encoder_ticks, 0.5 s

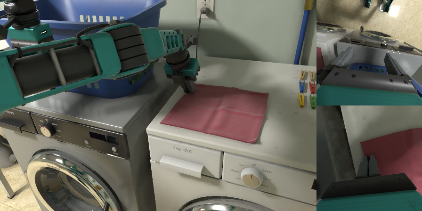R joints 86 26 -113 37 -82 49 16, 702 -332 869, 43 -7 -90, -4 -100 5, 8. L joints 95 9 -84 91 95 -97 83, 408 -33 1025, 0 0 -100, 0 100 0, 94. Torso joints 196. Camera -37 -595 1296, 75 39 -53, 42 -91 -8
3028,2343,766,2464,1113,2600,2225,8,3133,2150,1098,3083,3135,942,2989,94,196

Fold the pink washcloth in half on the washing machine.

3025,2344,770,2456,1117,2600,2214,3,3133,2149,1098,3082,3135,942,2988,94,195
